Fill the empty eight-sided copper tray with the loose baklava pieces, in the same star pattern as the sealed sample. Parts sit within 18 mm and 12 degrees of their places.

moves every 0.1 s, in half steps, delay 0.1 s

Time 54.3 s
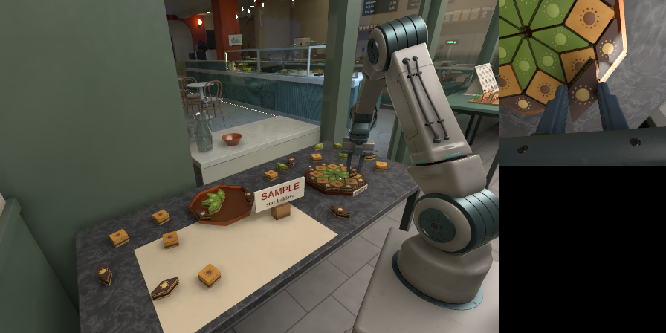C526 R594619465500600500596500470030e579505399

R393496480500496500500
R393496480
R392498477499496502500
R390500476499496502500
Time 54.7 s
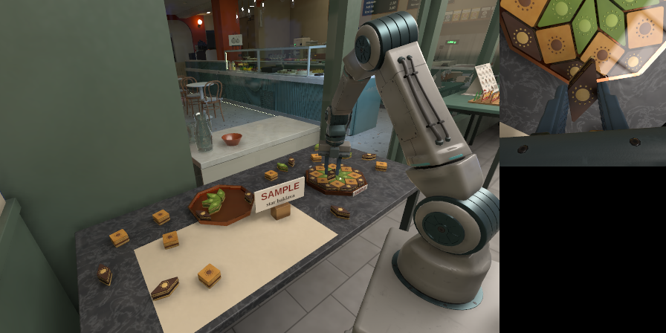C526 R571618461501600500596500473030e570503393

R391500474500496500500
R391500474500496500500
R392502473
R393502471499498502500
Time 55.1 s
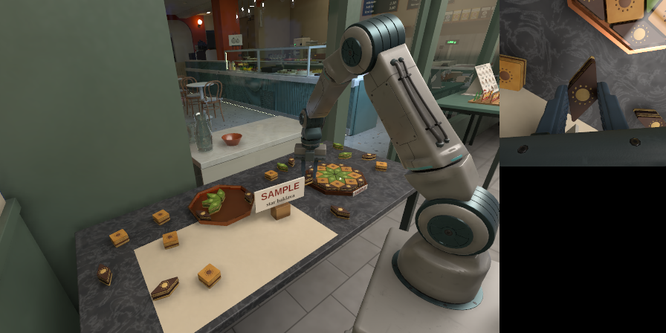C526 R551618456501600500597500475030e561504389

R393502471500496500500
R394504469500496500500
R395506467500496500500
R395508467501496503500
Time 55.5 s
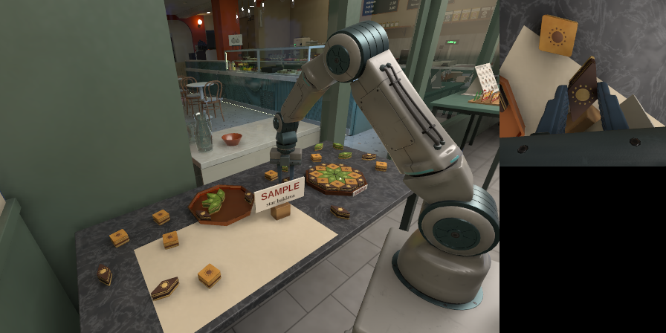C526 R525619450501600500598499478030e551507385

R397510464
R399512460500496500500
R402514458500496500500
R410516460
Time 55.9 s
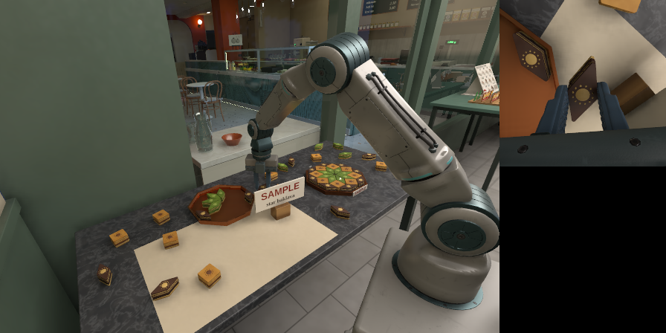C526 R503621442500600500598500480030e542512381

R434516463500498500500
R455516470
R477508483
hold
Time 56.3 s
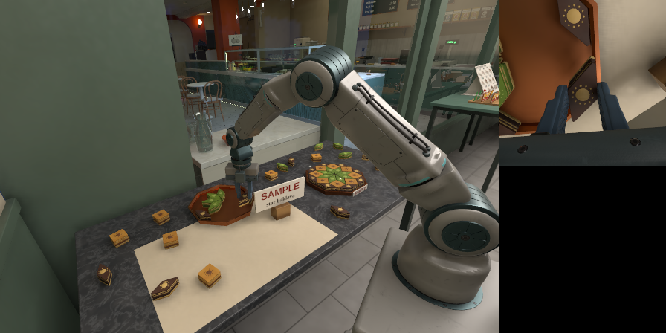C526 R488625434501600500598499482030e534517378

R500500500
hold
hold
R502502501500498500500
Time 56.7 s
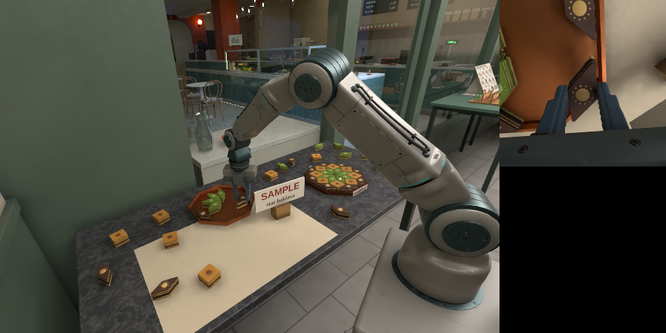C526 R487625433500600500598500482030e534518378

R504504500
R504512500
R502518501
R500528500
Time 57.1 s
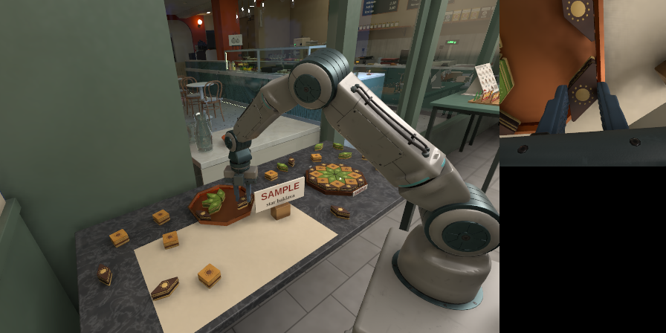C526 R487627434500600500599500483030e534518378

R500534500
R503530499
R505520498
R504508497
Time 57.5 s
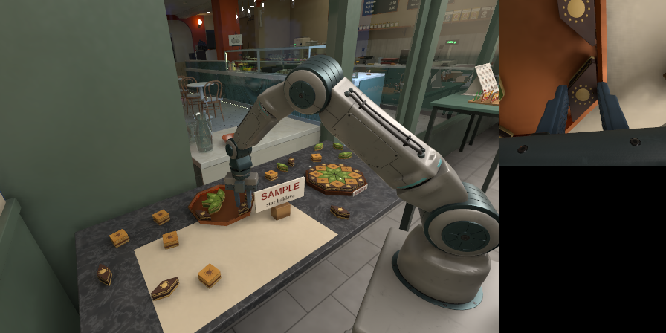C526 R487633433500600500599500483030e532521380

R501502498
R500500500
hold
R500500500500500500514
R500500500500500500505
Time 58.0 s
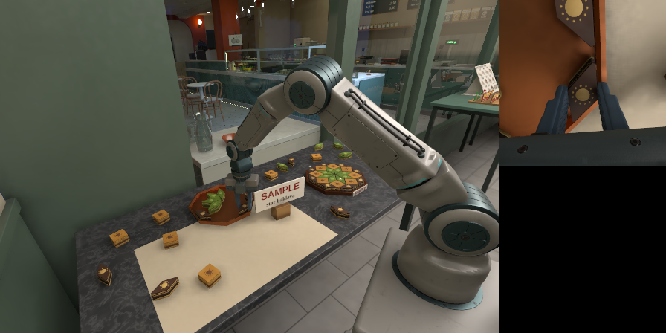C526 R488634433500600500599500483030e532521380

hold
hold
R500492500
R500456500
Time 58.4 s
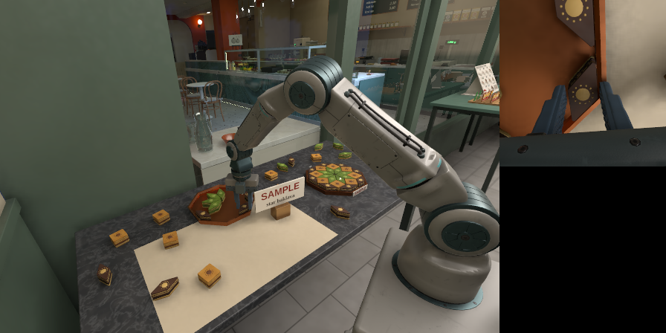C526 R488634433500600500599500483035e531521380

R503416499
R511400497499502502500
R520404492500504500500
R534408486500506500500
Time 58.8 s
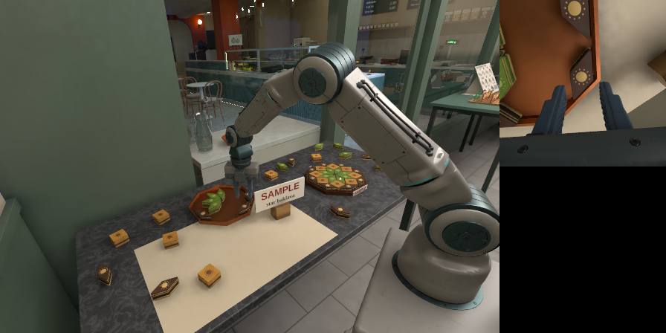C526 R489620433500600500598500482035e537514376

R549410480500508500500
R565422475500506500500
R577438470499506497500
R588462465498506499500
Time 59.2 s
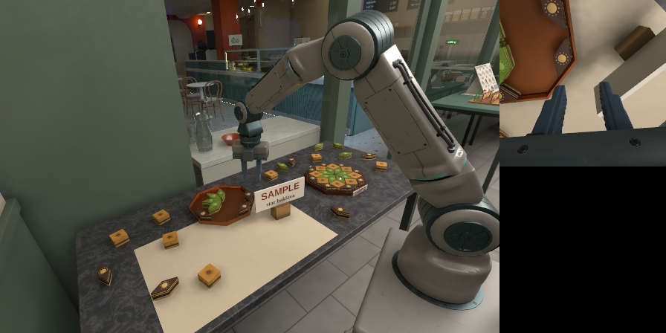C526 R499601429499600500598501478035e549502369

R595486462500506500500
R595514462500506500500
R589536463499506497500
R581556470499506497500
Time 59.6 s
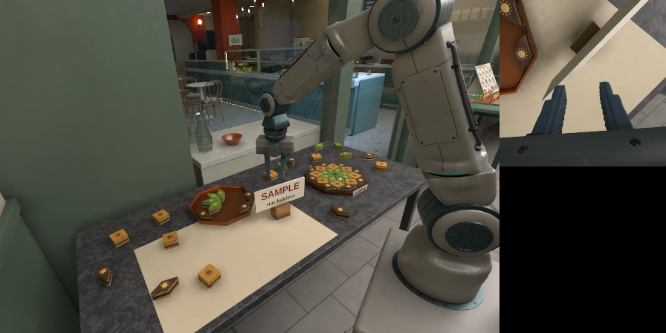C526 R518597421499600500596501473035e565493362

R570570474500506500500
R557578478500506500500
R543580482500506500500
R528570490500506500500
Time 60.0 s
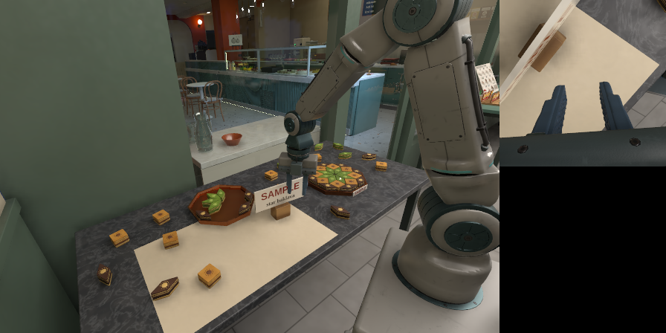C526 R533612415500600500595501469035e569492362

R517552493
R508526497
R501508498
hold
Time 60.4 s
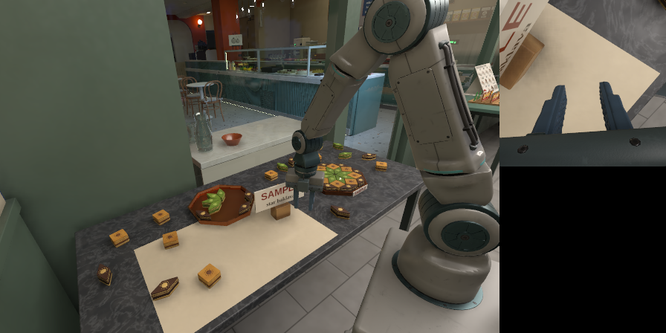C526 R537623413500600500594500467035e564494366

hold
B500500501
B500500508
B500500521
B499500538
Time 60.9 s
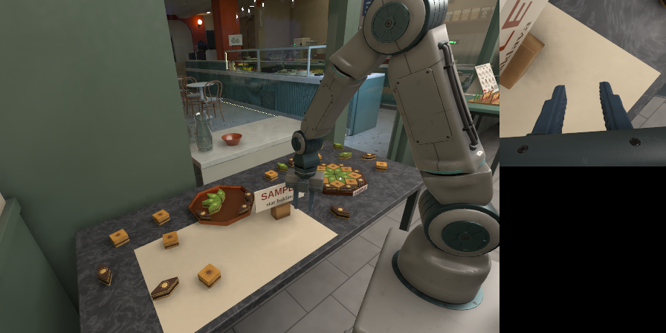C526 R537623413500600500594501467035e563495366

B499500552
R499500497 B499500563
B499500569
B499500573
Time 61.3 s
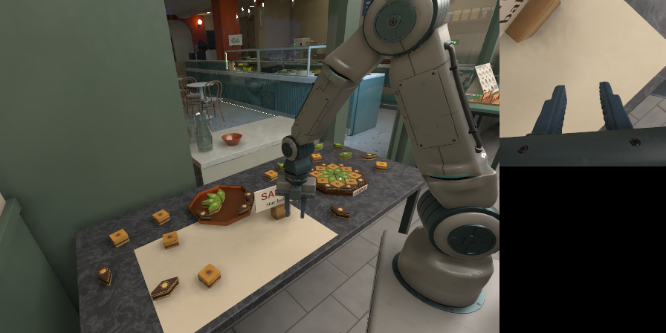C526 R527623402499600500598501481035e560495359

B499500573
B499500571
B499500564
B499500553
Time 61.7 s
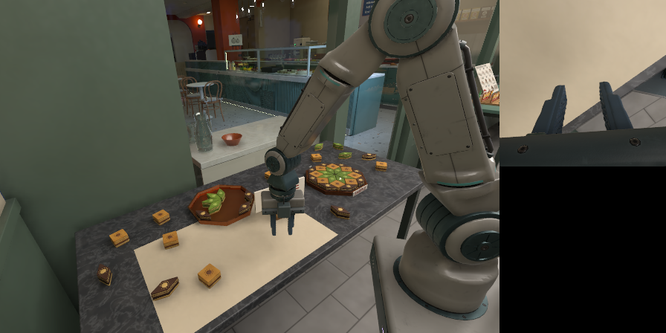C526 R516623382500600500600500502035e557495348

B499500540
B499500525
R501500503 B500500512
B506500509
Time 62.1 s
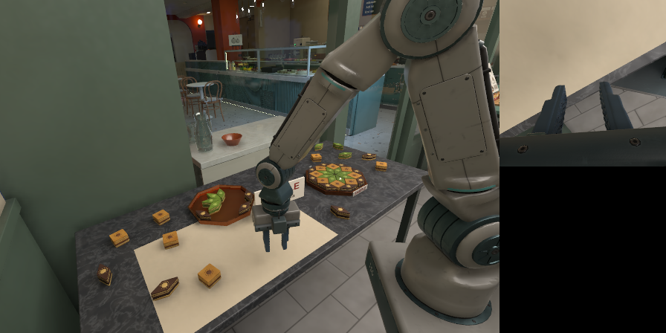C526 R511623371500600500599500514035e556495341

B515500519
B526501536
R496500498 B536502551
B544502562
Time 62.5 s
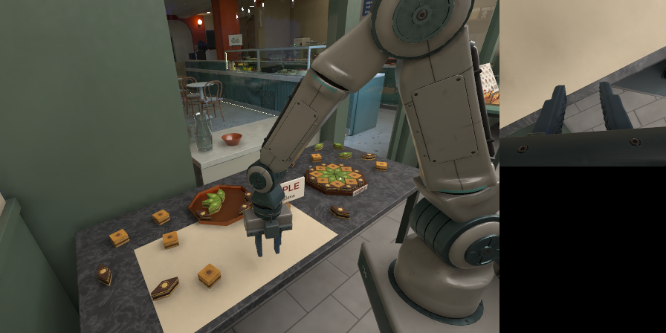C526 R506623367499600500598501519035e550495339

B549503568
B552503573
R501500498 B552504574
B550503570
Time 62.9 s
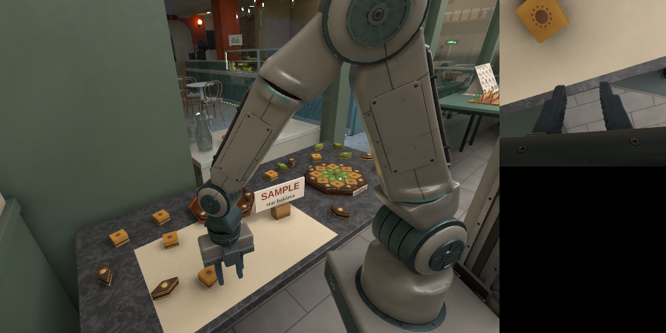C526 R480623345499600500592501539035e531495328

B546503564
B539502554
B530502543
B520501527
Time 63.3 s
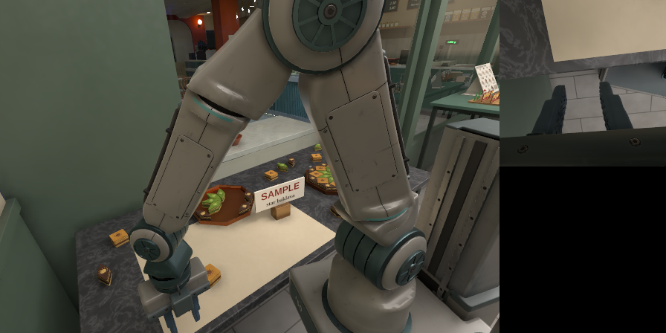C526 R460623320500600500583500556035e514494314

B510501512
R500500504
hold
hold
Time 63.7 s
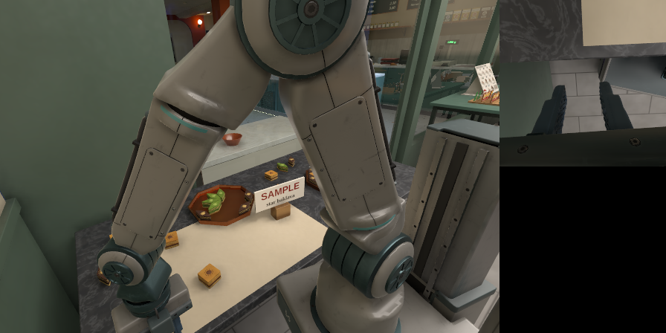C526 R456623314500600500580500561035e510495310

hold
R475486521500504500500 B500500500
R448472543500508500500
R429474558501510498500
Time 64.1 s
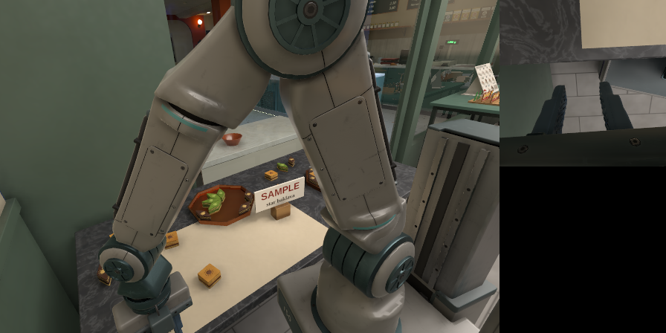C526 R456623314500600500580500560035e509495310

R421484565501510498500
R416492569500512500500
R415496571499512502509
R416502569500512500500
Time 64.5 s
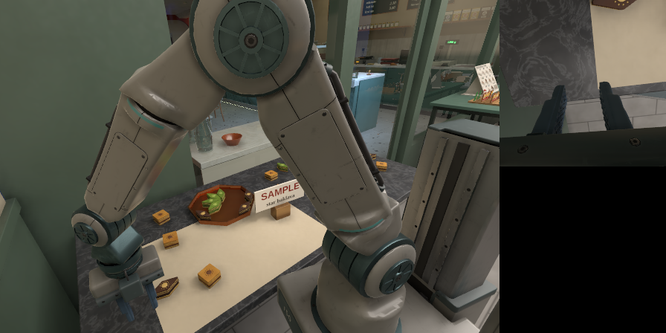C526 R440618327500600500584500554035e500499313

R415506566500512500500
R414510568500512500500
R416512569501512503500
R417518567501510503500
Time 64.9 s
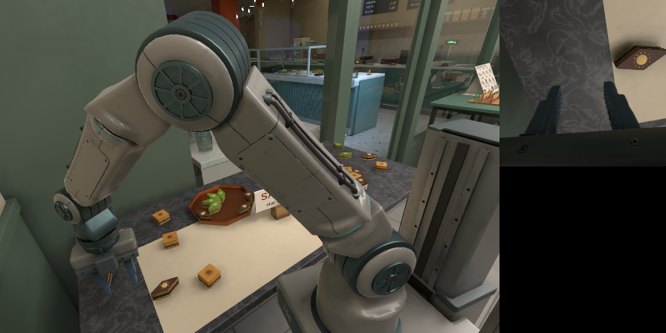C526 R420619344501600500589499545044e485508317

R418522565500510500500
R421526565500512500500
R428528559501512503500
R445528544501508503500
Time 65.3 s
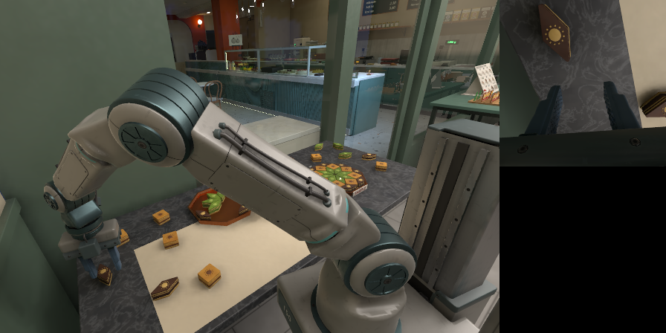C526 R402623358501600500593499538044e471522324

R462526530499506502500
R481516515
hold
R500500500
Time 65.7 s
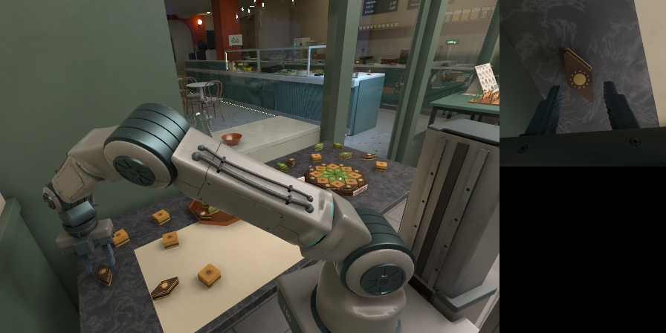C526 R393628365500600499594500533044e464531330

hold
R500504500
R498518499
R496534498
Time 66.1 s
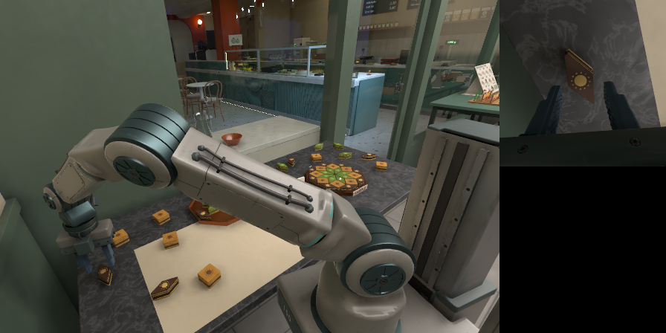C526 R393629365500600500594500533044e464531330

R496534500
R498522499
hold
R500502500
